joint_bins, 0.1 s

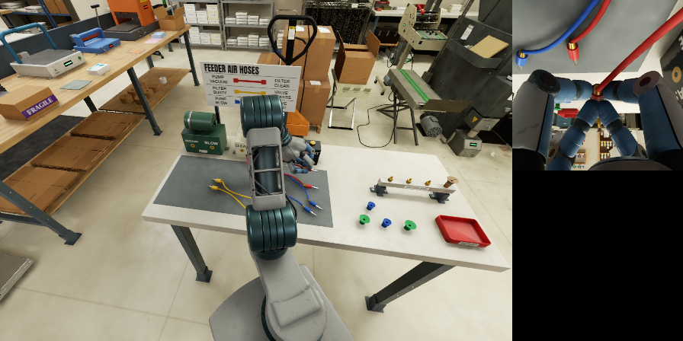R joints 6 13 35 100 59 42 21, 459 -345 91, -40 -53 -75, 24 -85 47, 11, tips 0 -20 155, 19 0 155, 0 10 151, -8 0 150. Torso joints 595. Base. Head -27 46. Camera 12 127 706, 62 -31 -72, -45 -89 0

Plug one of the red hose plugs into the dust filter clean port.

122 126 114 141 125 121 120 0 128 130 127 126 128 126 128 125 126 131 128 126 128 128 128 128 128 128
